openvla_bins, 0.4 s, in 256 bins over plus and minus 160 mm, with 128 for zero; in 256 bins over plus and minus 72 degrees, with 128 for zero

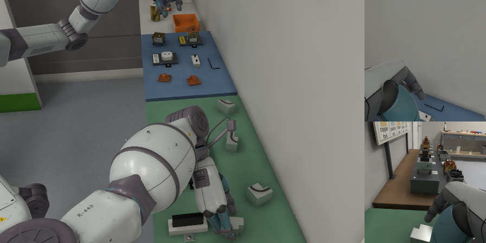R 117 237 785, 46 74 49, -12 60 -79, 31, tips 21 23 153, 22 93 154, 8 54 93. L -39 -420 1234, 38 87 31, -67 49 -56, 34, tips 21 -21 153, 21 -95 154, 8 -55 93. Camera 718, 0 -78 -63

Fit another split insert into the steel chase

128 130 130 128 127 127 45 128 134 128 129 122 128 128 128 128 128 128 128 128 128 128 73 128 128 128 128 128 128 128 128 128
